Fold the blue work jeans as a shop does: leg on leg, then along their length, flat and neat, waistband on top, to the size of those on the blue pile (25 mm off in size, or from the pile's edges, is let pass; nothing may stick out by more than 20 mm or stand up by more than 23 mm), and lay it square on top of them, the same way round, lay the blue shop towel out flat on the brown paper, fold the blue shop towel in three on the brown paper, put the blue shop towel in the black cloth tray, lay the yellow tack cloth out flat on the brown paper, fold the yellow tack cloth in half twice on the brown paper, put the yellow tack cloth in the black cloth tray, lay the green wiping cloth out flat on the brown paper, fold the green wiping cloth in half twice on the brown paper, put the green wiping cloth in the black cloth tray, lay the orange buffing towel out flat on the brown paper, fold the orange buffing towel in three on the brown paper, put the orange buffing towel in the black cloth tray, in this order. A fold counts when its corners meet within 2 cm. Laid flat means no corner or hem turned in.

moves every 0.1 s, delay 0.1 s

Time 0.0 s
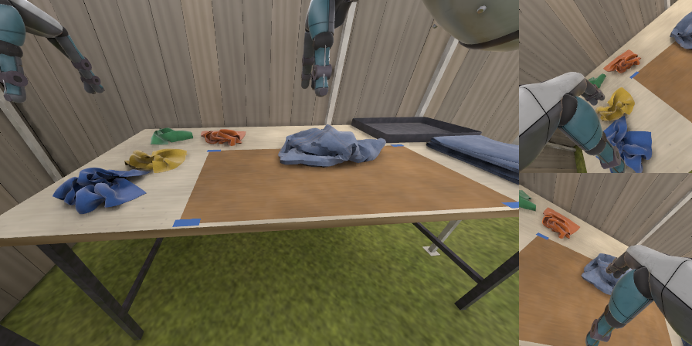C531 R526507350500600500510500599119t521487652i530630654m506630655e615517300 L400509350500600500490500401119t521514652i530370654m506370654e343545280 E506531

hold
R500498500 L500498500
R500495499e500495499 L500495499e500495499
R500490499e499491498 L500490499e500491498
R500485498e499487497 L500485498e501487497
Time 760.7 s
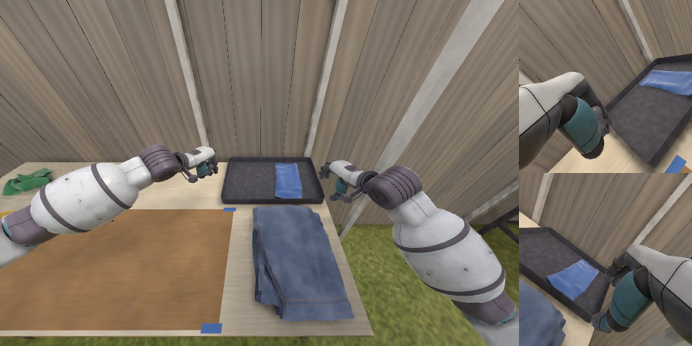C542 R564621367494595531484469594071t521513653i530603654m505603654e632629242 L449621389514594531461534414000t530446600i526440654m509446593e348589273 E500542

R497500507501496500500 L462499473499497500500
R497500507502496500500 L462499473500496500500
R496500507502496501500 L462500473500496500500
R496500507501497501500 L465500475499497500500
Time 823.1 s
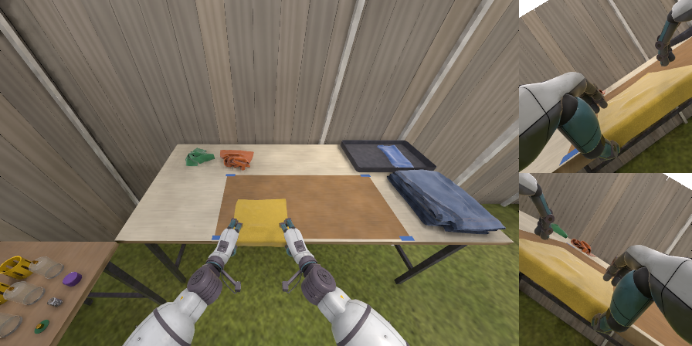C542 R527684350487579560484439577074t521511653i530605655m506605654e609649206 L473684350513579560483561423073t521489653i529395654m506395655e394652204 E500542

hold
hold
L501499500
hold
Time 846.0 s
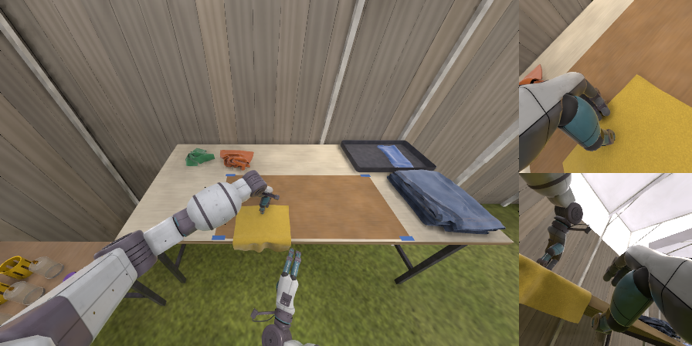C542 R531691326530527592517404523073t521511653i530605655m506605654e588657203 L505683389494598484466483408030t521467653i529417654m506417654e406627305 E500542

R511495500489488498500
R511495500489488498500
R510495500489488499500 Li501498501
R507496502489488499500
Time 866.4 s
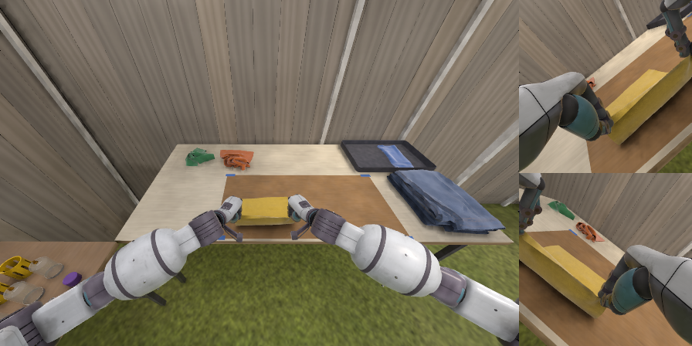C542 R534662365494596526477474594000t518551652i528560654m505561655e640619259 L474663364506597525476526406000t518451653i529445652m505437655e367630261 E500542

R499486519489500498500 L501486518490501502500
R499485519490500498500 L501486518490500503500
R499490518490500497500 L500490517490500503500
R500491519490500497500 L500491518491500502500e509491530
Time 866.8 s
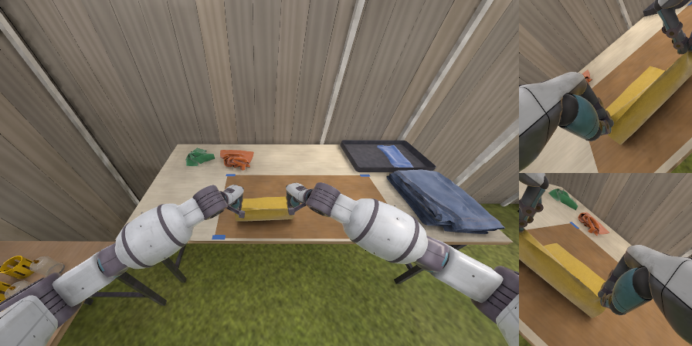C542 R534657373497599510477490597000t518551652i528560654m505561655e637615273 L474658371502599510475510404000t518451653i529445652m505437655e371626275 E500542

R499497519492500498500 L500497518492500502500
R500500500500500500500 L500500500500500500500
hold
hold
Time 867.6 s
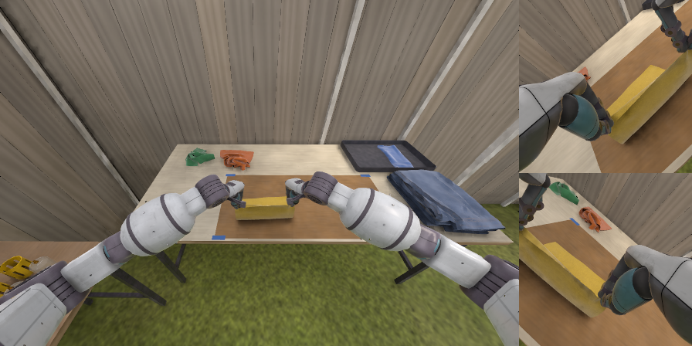C542 R534656375499600505476495597000t518551652i528560654m505561655e634613279 L474657373501600505475505403000t518451653i529445652m505437655e373624281 E500542

hold
hold
hold
hold
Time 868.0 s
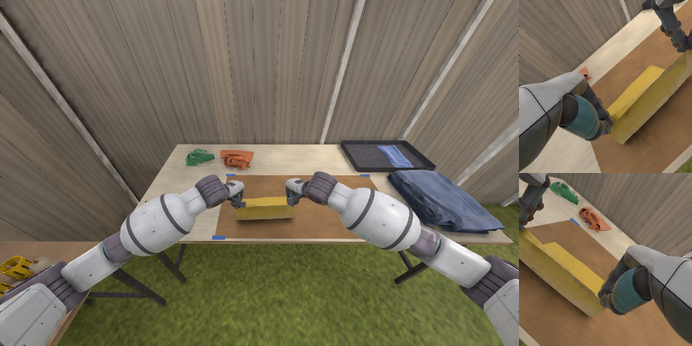C542 R534656375499600505476495597000t518551652i528560654m505561655e634613279 L474657374501600505475505403000t518451653i529445652m505437655e373624281 E500542

hold
hold
hold
hold
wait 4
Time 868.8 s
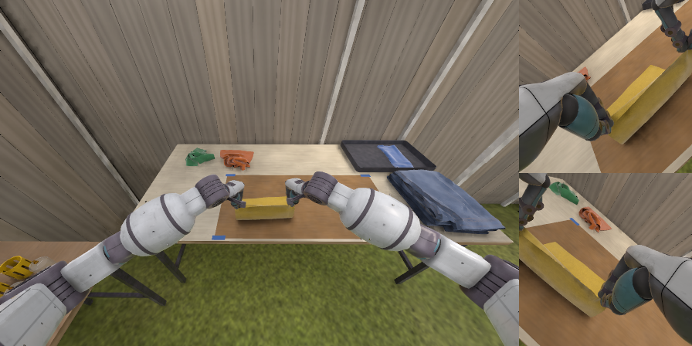C542 R533656375499600505476495597000t518551652i528560654m505561655e634613279 L474657374501600505475505403000t518451653i529445652m505437655e373624281 E500542

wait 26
R499502507498500500500 L501502507498500500500
R498505515496500499500 L501505514495500501500
R498508518495500499500 L501508517494500501500
R499509517495500499500 L501509516495500501500
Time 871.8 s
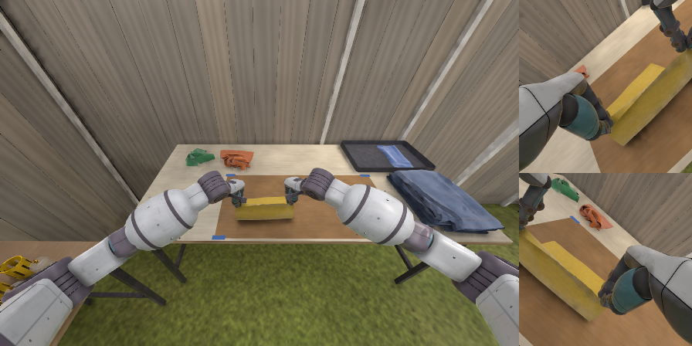C542 R533657379500600501476499597000t518551652i528560654m505561655e632614282 L475658377500600500475500403000t518451653i529445652m505437655e375624284 E500542

R500509515495500498500 L500509514495500501500
R500509514495500498500 L501508513495500501500
R501510514495500499500 L501509513495500501500
R500511515495500499500 L500511514495500501500
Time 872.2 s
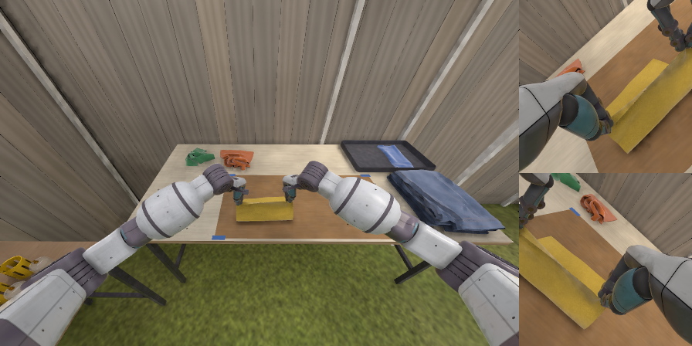C542 R533661385502600493476508597000t518551652i528560654m505561655e627614288 L475662383498600492475492403000t518451653i529445652m505437655e380624290 E500542

R500511516495501499500 L500510515496500501500
R499511515495500499500 L500510514496500501500
R500511514495500498500 L500511513495500502500
R501509514496500498500 L500510513496500502500
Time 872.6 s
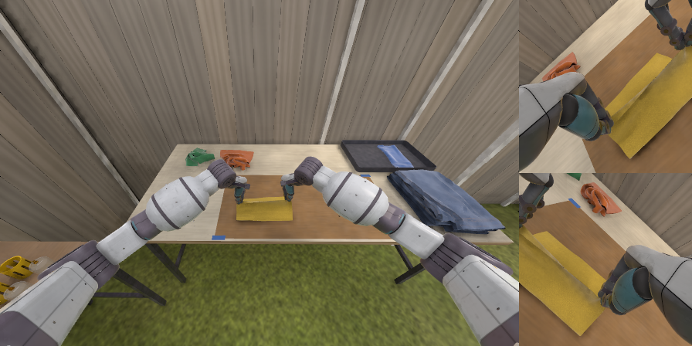C542 R533667391504599485476516596000t518551652i528560654m505561655e621615293 L475667389497599485475484404000t518451653i529445652m505437655e384623294 E500542

R501510514496500499500 L500510513496500501500
R500512514496500499500 L501511513496500501500
R499511515496500499500 L500510514496499501500
R500511515496500499500 L500510514496500501500
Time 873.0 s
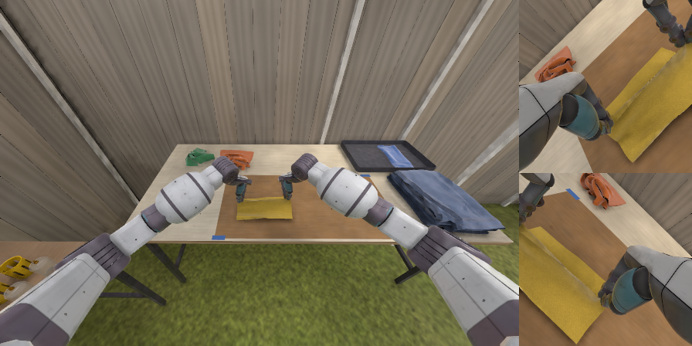C542 R533671397505597478477523595000t518551652i528560654m505561655e615615299 L475672394495597478476477406000t518451653i529445652m505437655e390623299 E500542

R500511514496500499500 L500511513496500501500
R501510512496500499500e488496512 L501509512496500501500
R501506507 L501505507
hold
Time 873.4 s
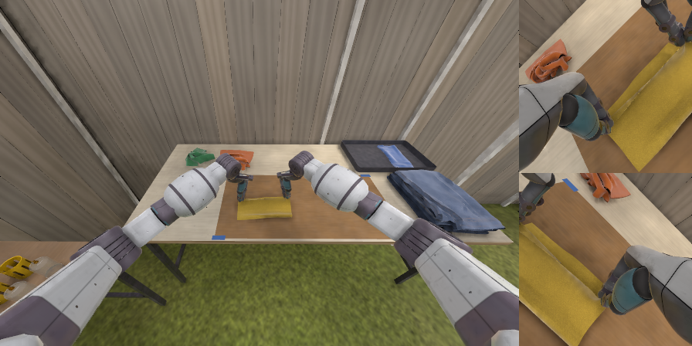C542 R534676403507596471477529593000t518551652i528560654m505561655e610614304 L475676400493596471476471407000t518451653i529445652m505437655e396622304 E500542

L500501499500500500500
R499499500
hold
hold
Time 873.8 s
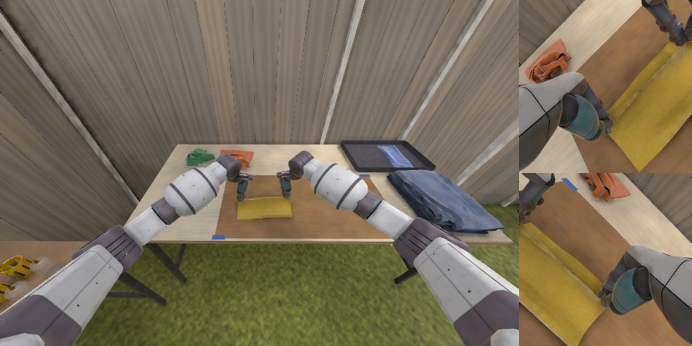C542 R534676403507596472477529593000t518551652i528560654m505561655e609614305 L475676400493596471476471407000t518451653i529445652m505437655e396622305 E500542

R500500500
hold
hold
hold
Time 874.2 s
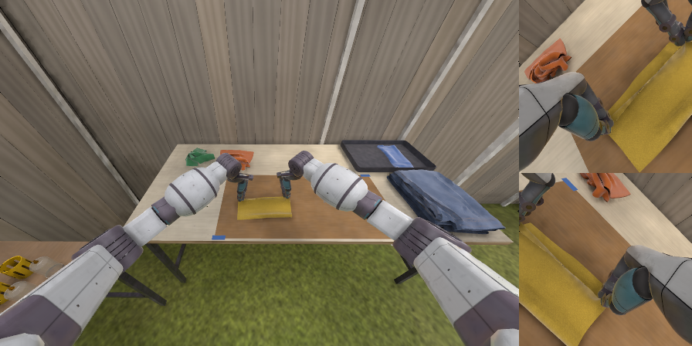C542 R534676403507596472477529593000t518551652i528560654m505561655e609614305 L475676400493596471476471407000t518451653i529445652m505437655e396622305 E500542

hold
hold
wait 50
R500503504499500499500 L500502502
R500506507 L500505505499500501500
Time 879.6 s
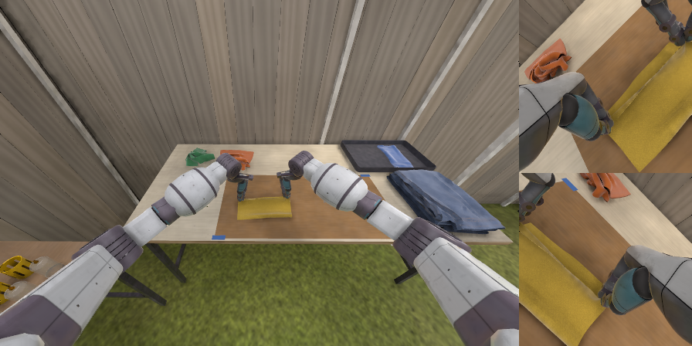C542 R534676403507596472477529593000t518551652i528560654m505561655e609614305 L475676400493596471476471407000t518451653i529445652m505437655e396622305 E500542

R499507508499500500500 L500507507
R500507508499500500500 L501506507499500500500
R501507508 L501505507499500500500
R500506508499500499500 L500505506
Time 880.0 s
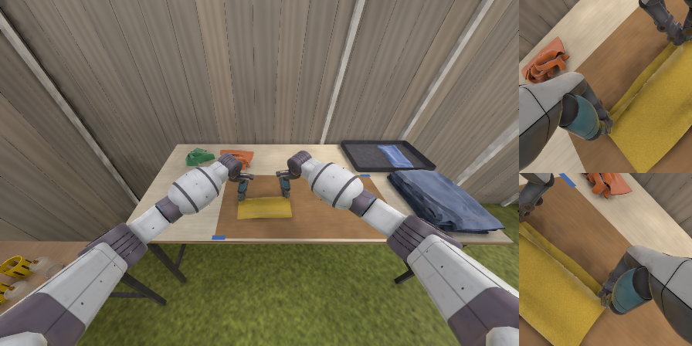C542 R533679407507595470477531592000t518551652i528560654m505561655e606614307 L475679403493595470477469408000t518451653i529445652m505437655e399622306 E500542

R500507508 L500505506499500500500
R500506507499500500500 L500505506
R500504504 L500503504
L500502501
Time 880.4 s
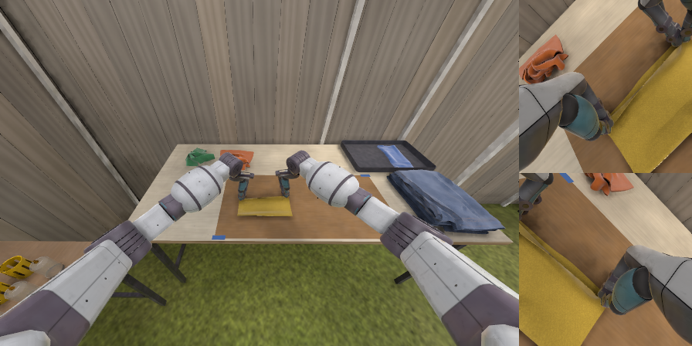C542 R534682410507595468477533592000t518551652i528560654m505561655e602614309 L475681405493595468477467408000t518450653i529445652m505437655e402621308 E500542

hold
hold
hold
hold
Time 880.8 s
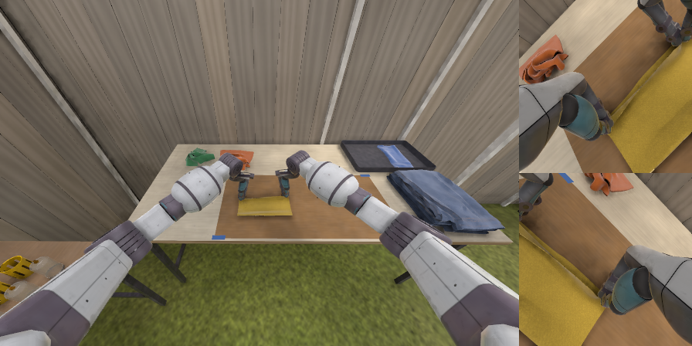C542 R533682410507595469477532592000t518551652i528560654m505561655e602614310 L475681405493595469477468408000t518451653i529445652m505437655e402621308 E500542

L500500500
hold
Rt506518493i500489495m501495496 Lt505479492i500505498m501506496
Rt504501498i501504500m501508499 Lt504497498i501491502m500494499
Rt503485501i501518501m501518499 Lt503513500i501479503m500485499
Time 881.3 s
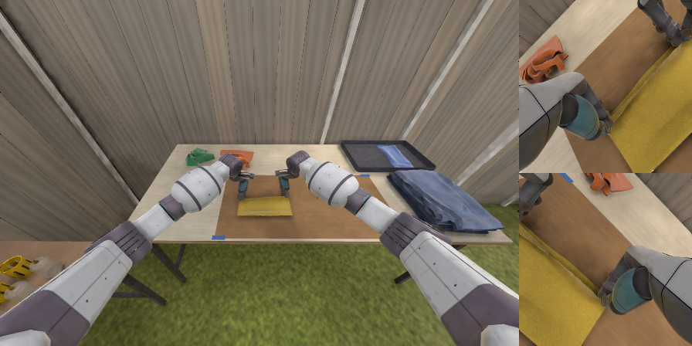C542 R533682410507595469477532592000t518551652i528560654m505562655e602614310 L475681405493595469477468408000t518450653i529444652m506436655e402622308 E500542

Rt504482502i501522502m501516500 Lt504514500i500478502
Rt504482502i501522500m500515501 Lt503516501i500479501m500486500
Rt501492500i501512499 Li500487500m500491500
Ri501504499 Lm500495500
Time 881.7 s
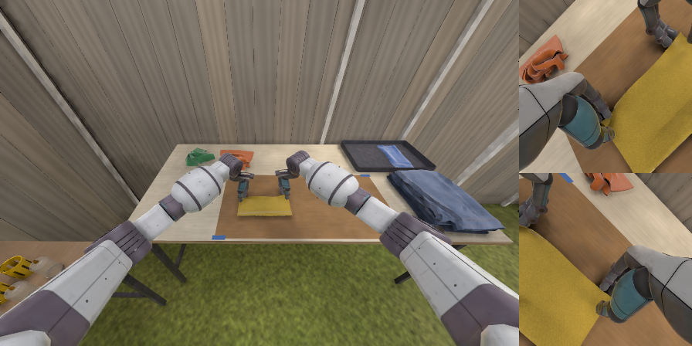C542 R533682410508595468477532592029t522532654i529582655m506581654e602614310 L475681405493595469477468408024t522465653i530421655m505420654e402622308 E500542

Rt500501500
Rt500501500
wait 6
R500499503 L500499502
R500498505 L499498504
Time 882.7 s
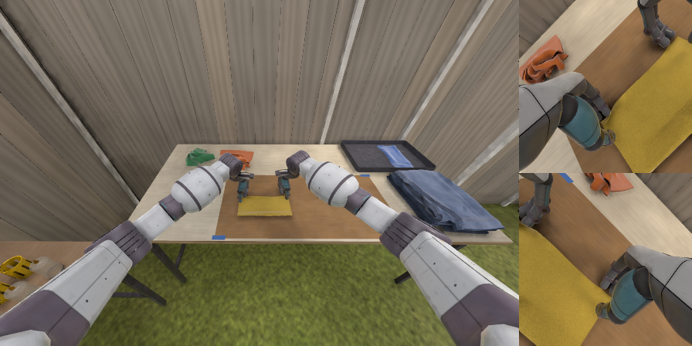C542 R533682410508595468477532592031t522533653i530583654m506583655e602614310 L475681405493595469477468408030t522468653i530417655m505417654e402622308 E500542

R501498506 L499498506
R501498505 L499498506
R501498505 L499498506
R501496505501500500500 L499496505
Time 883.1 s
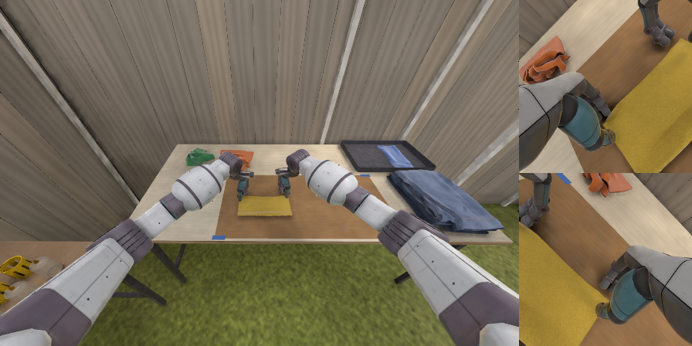C542 R534681412508595468477533592031t522533653i530583654m506583655e601613311 L475680407493595468477468408030t522468653i530417655m505417654e403621309 E500542

R502490504504500501500 L498490504504501499500
R504484502508499502500 L496483502508501498500e483498493
R505481500510499502500 L495480500510501498500
R504481499511499503500 L496481500511502497500
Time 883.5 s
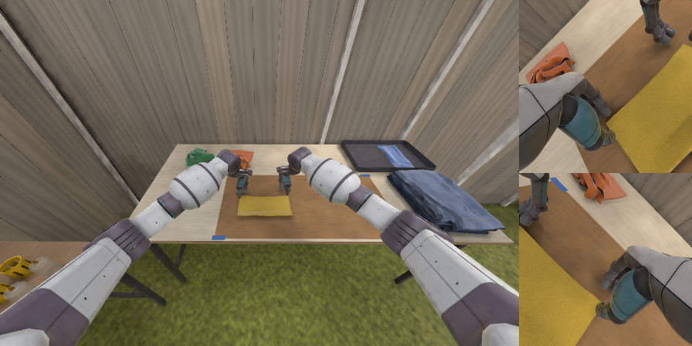C542 R535677414506596474476526594031t522533653i530583654m506583655e603613309 L474676409494596474475473407030t522468653i530417655m505417654e400620308 E500542

R504481501511498503500 L495482501511502497500
R505484501509498503500 L496483501509501497500
R503490501506499502500 L498490501505500498500
hold
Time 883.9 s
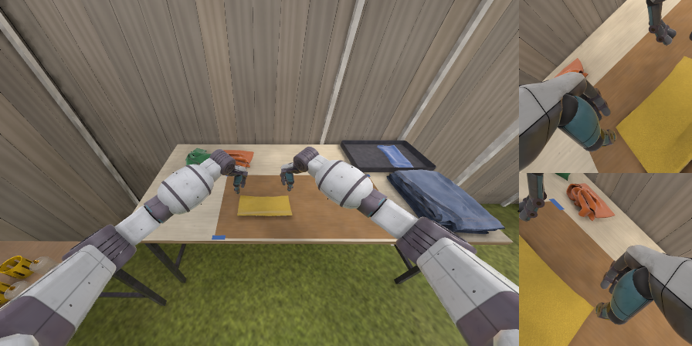C542 R536669415503599490473510596031t522533653i530583654m506583655e611613304 L472668411497599490472490404030t522468653i530417655m505417654e392620304 E500542

L500501500500500500500
hold
R499499500500499500500t500498500i500502500m500502500 L498499499i500499500m500499500
R495498496501494501500t500495500i500505500m500506500e504496500 L490498494502502499500t500504500i500496500m500495500
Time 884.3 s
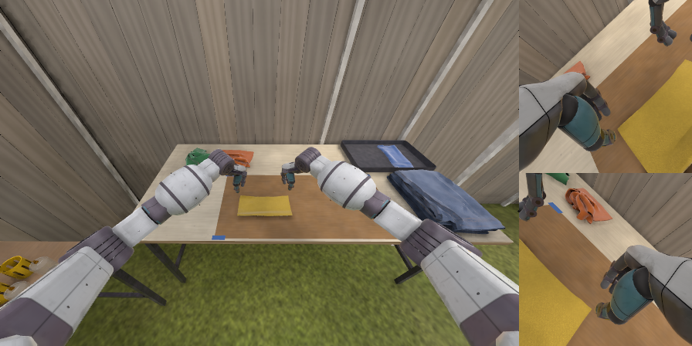C542 R537668415502600492473508596031t522533653i530583654m506583655e612613303 L472667410498600491472491404030t522468653i530417655m505417654e391620303 E500542

R491497492502488501500t500491500i500508500m500509500 L481496489505504498500t500507500i500492500m500492500
R490496491502485501500t500489500i500510500m500510500 L477495486506504498500t500510500i500490500m500490500
R490496491502484502500t500489500i500511500m500511500 L476495486505504498500t500511500i500489500m500489500
R490496492502484502500t500489500i500512500m500511500 L477496486505504498500t500512500i500489500m500489500
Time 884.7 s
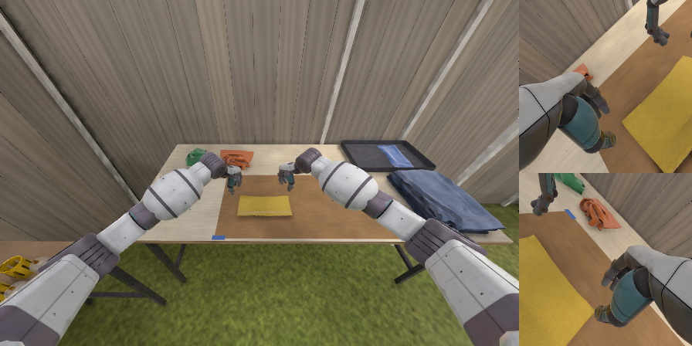C542 R533667413503600495459506591047t521525653i530591654m506592655e615612303 L466666407499600498468498405044t522474654i530410655m505410654e383620296 E500542

R491497491502484502500t500488500i500511500m500511500 L478496487505504497500t500512500i500489500m500489500
R490497491502485502500t500488500i500511500m500511500 L477495486505504497500e471492476
R490497491502485502500t500488500i500511500m500511500 L476495486505504498500
R490496491502484502500t500489500i500511500m500511500 L476495486506504498500
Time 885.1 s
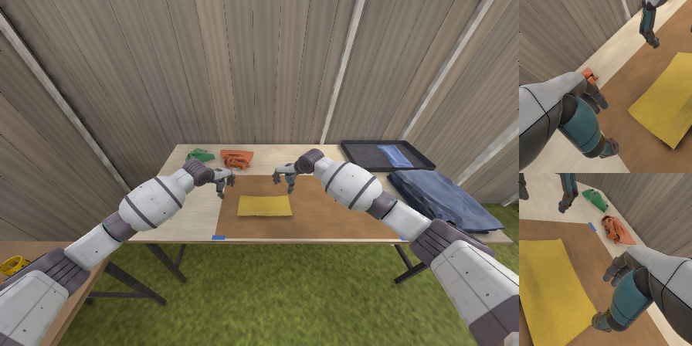C542 R529665409501600499438501579074t521511653i530605654m506605655e617611301 L456663401503600506462506408070t522487654i530396655m505396654e370618286 E500542

R490498491501484502500t500489500i500511500m500511500 L478497485505504497500
R488502492500485501500t500488500i500511500m500511500 L484499480505503497500
R486507493500485501500t500490500i500508501m500511500 L491503474505502497500
R485510492500484500500t500490498i500509499m500511499 L494506470506501497500
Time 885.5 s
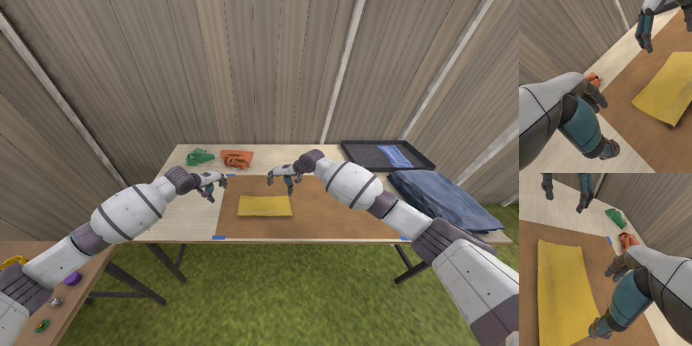C542 R524665405499600502421498562103t521496654i530620655m506619655e617610302 L447662395507599514458516411073t522489654i530395655m505395654e359614275 E500542

R485510491500484500500i500506499 L494505469506501497500
R484509491499485500500 L494505469505501497500
R484510492499485500500 L494504470505501497500
R484510492499484500500 L494505471506501497500
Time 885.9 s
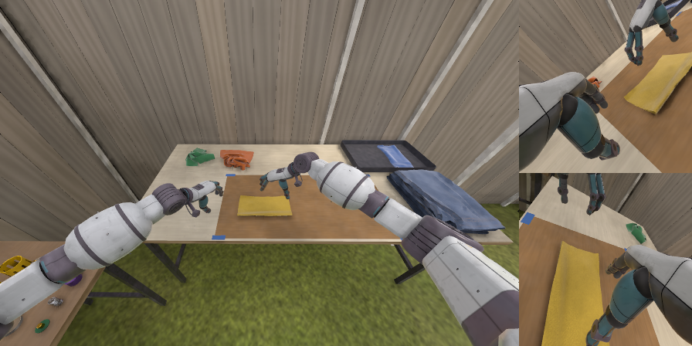C542 R517669402499600501409498541119t521487652i530628654m505630654e612611305 L444664382511597523457525413073t522489654i530395655m505395654e352613260 E500542

R484510493500484500500 L494505471506502497500
R485509493500485500500e486500510 L494505470505502496500
R485509492500485500500 L494505470505501497500
R486510492500485500500 L494506470506501497500
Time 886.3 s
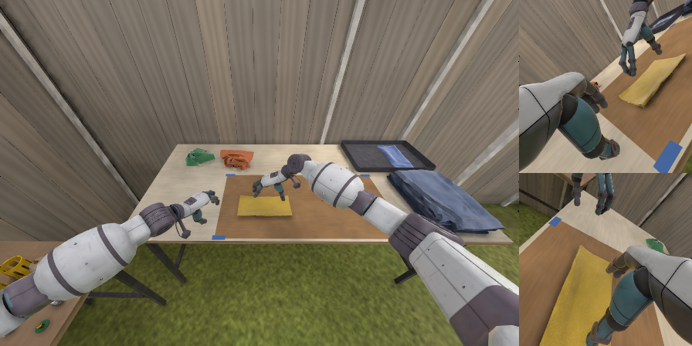C542 R510673398498600501402498518119t521486652i530629654m505630654e606612309 L442665369516594531457535417073t522489654i530395655m505395654e346611245 E500542

R486512492499486500500 L496507469506501497500e495498462
R492516496499492500500 L501509465507500496500e499501460
R497520500 L506510463508500495500e504507457
R501516499 L506509474505500497500
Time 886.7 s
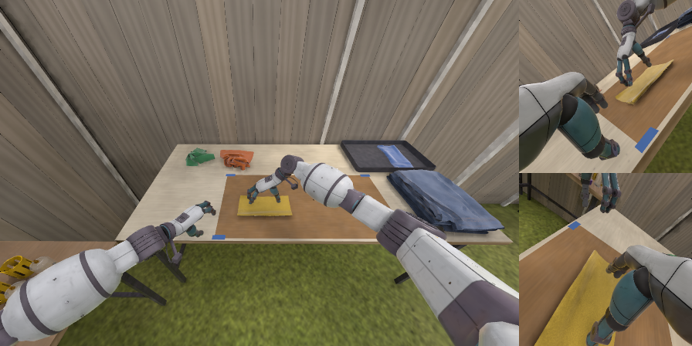C542 R505679396498600500400498499119t521486652i530629654m505630654e599614312 L441668355521589540458545421073t522489654i530395655m505395654e344610228 E500542

R501505500 L503503491
hold
hold
hold
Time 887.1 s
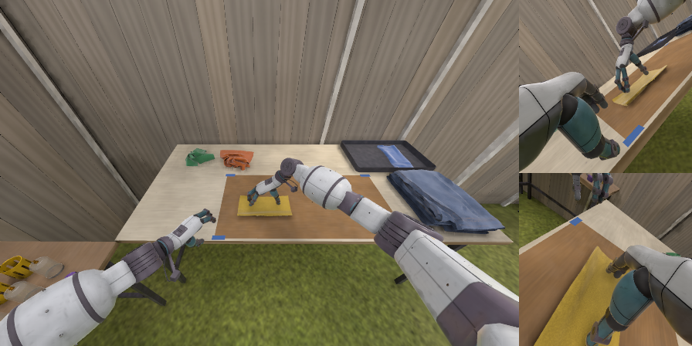C542 R505682396498600500400498499119t521486652i530629654m505630654e598615311 L442669349524587544459550424073t522489654i530395655m505395654e345612220 E500542

hold
R500498499 L500499499
R500498499 L500499499
hold
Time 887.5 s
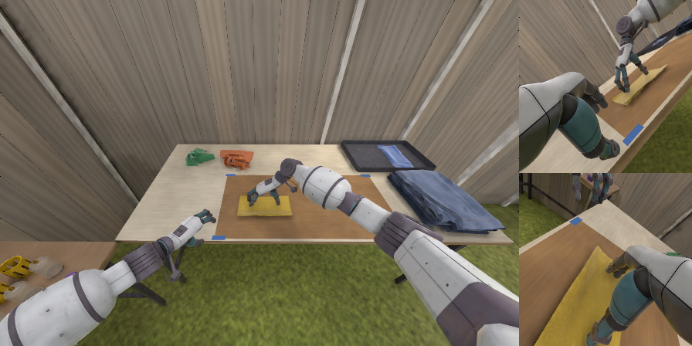C542 R505682395498600500400498499119t521486652i530629654m505630654e598615311 L442669348524587544459550423073t522489654i530395655m505395654e345612220 E500542

L500500501
hold
hold
hold
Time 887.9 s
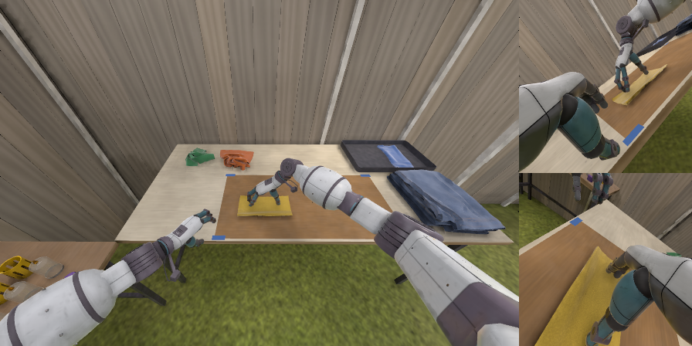C542 R505682395498600500400498499119t521486652i530629654m505630654e599615311 L442669349524587544459550423073t522489654i530395655m505395654e345612220 E500542

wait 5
R500501500
hold
R500501500
hold
hold
hold
hold
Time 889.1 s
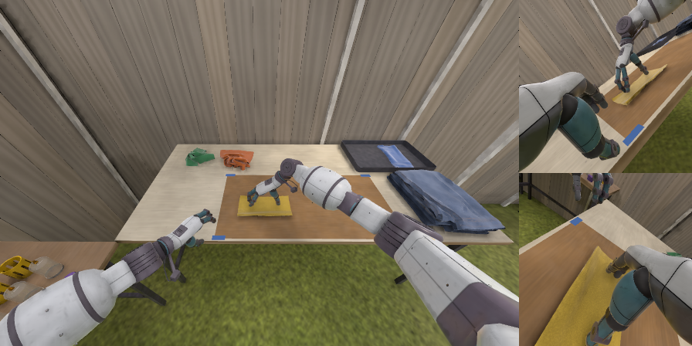C542 R505682395498600500400498499119t521486652i530629654m505630654e598615311 L442669349524587544459550423073t522489654i530395655m505395654e345612220 E500542

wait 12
R500502499
R500504499500500499500
R500505500
R500505500
R500505500
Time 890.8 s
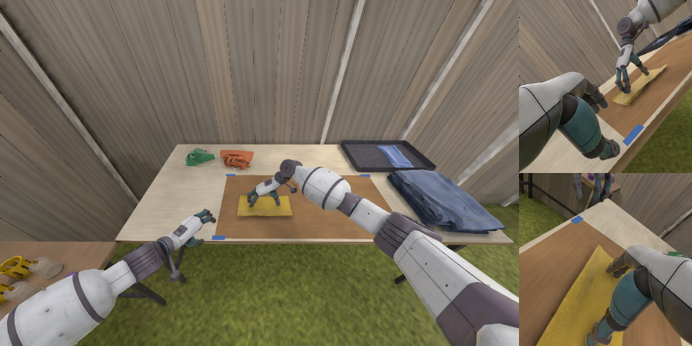C542 R505684395499600500400499499119t521486652i530629654m505630654e598615311 L442669348524587544459550423073t522489654i530395655m505395654e345612220 E500542

R500504500
R501503500
Rm500500501
hold
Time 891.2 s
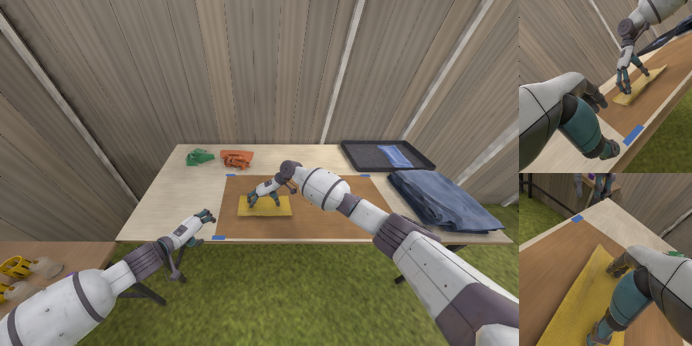C542 R505685395498600500400498499119t521486652i530629654m505630654e598616311 L442669349524587544459550423073t522489654i530395655m505395654e345612220 E500542

R500503500
hold
Rt501500500
R500503500500501499500
R500503499500505499500
R499503498500510499500m500500501
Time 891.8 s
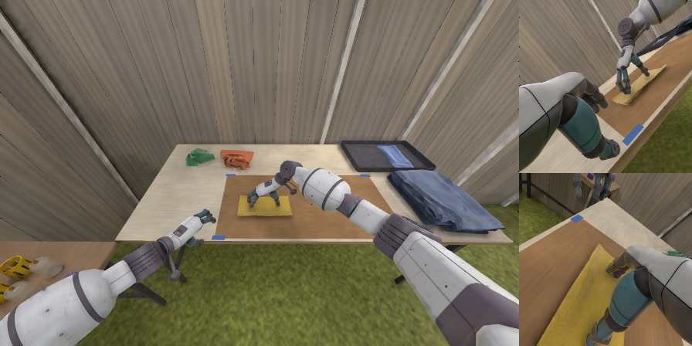C542 R505685395498600501400498501119t521486651i530629654m506630654e598616310 L442669349524587544459550423073t522489654i530395655m505395654e345612220 E500542

R498503498500512499500t501501500
R499503498499513499500t500502500
R499503499499513499500t500502500m500499500
R499503499500513499500t500502500
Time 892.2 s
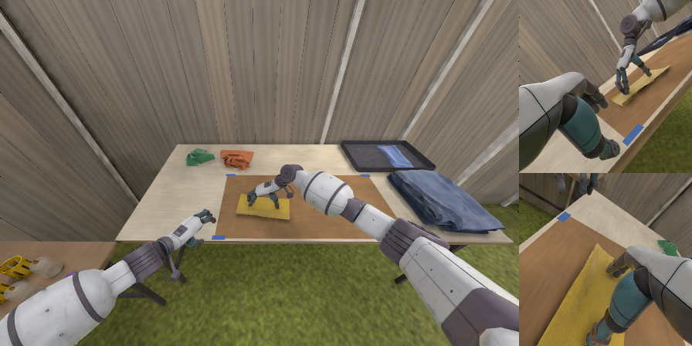C542 R504685394498600500402498518119t522487651i530629654m507632655e601617307 L442669349524587544459550423073t522489654i530395655m505395654e345612220 E500542

R499503498500513499500t500499501m499498500
R499503498500513499500e507500494
R499502498500513499500t500499500
R499502499500513499500
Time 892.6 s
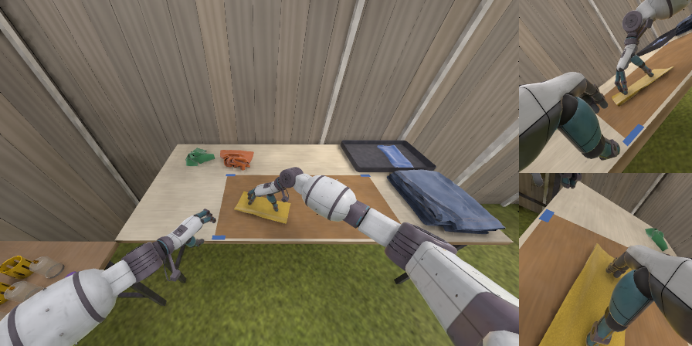C542 R503685394498600501407498536119t521486652i530629654m506631654e604619305 L442669349524587544459550424073t522489654i530395655m505395654e345612220 E500542

R498503498500512500500m499498501
R499503498500512500500t501500500
R499502498499513499500t501500500
R499503497499513499500m499498500
